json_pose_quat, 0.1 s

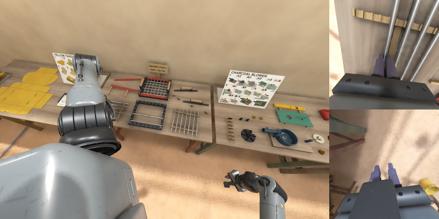R 554 -129 875, 0 -1 -100, 0 -100 1, 24. L -88 695 846, 0 0 -100, 52 85 0, 9. Base. Head 68 60. Camera 185 62 1709, 19 46 -87, 93 -37 0
{"right": {"position": [0.554, -0.129, 0.875], "rotation": [0.003, 1.000, 0.000, 0.001], "gripper": 0.024}, "left": {"position": [-0.088, 0.695, 0.846], "rotation": [0.002, -0.270, -0.963, -0.001], "gripper": 0.009}, "base": [0.000, 0.000, 0.000], "head": [1.187, 1.048]}

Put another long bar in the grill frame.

{"left": {"position": [-0.088, 0.695, 0.848], "gripper": 0.000}}
